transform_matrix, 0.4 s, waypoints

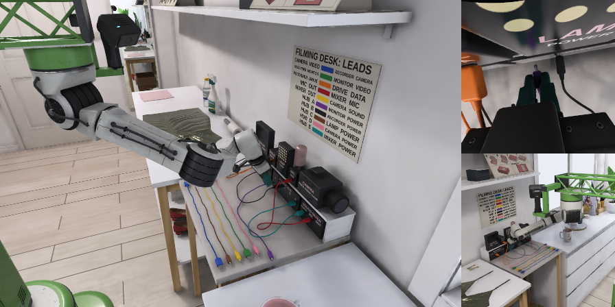R 936 23 847, 42 0 -91, 0 -100 0, 11. Base. Camera 473 -799 1492, 30 82 -48, 94 -35 -1
matrix: 0.907 0.003 0.421 0.936 0.003 -1.000 0.001 0.023 0.421 0.000 -0.907 0.847; gripper: 0.011
base: 0.000 0.000 0.000

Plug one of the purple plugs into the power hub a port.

matrix: 0.907 0.005 0.422 0.938 0.005 -1.000 0.002 0.027 0.422 0.000 -0.907 0.849; gripper: 0.000
